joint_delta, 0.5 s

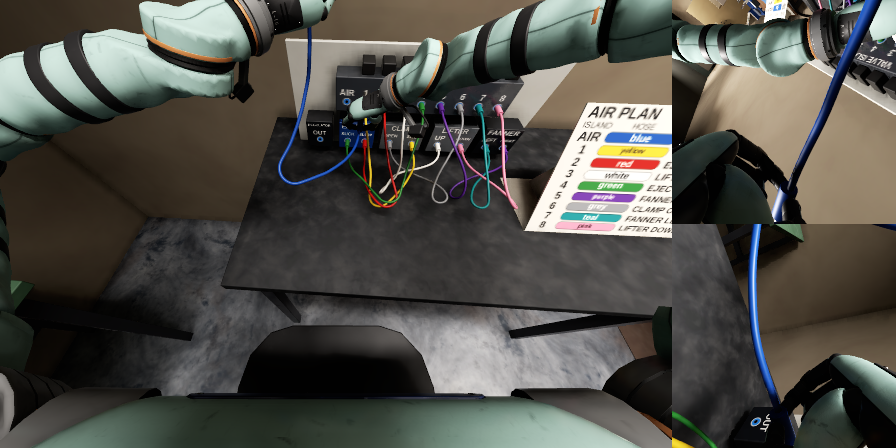R joints 120 45 -125 87 -13 18 84, 601 -52 184, 46 2 -89, 4 100 5, 4, tips 16 27 90, 15 48 91, 6 38 52. L joints 86 61 -58 119 18 -42 9, 565 41 433, 99 -7 10, 8 99 -11, 3, tips 15 -27 90, 15 -48 92, 6 -38 52. Torso joints 260. Base. Head 0 52. Camera 124 3 522, 52 0 -85, 0 -100 0

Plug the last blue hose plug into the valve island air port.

R501502500503500499500496t500507497i501494497m500500500 L501499500501501497500497t500492497i501507497m500500501 B533564472
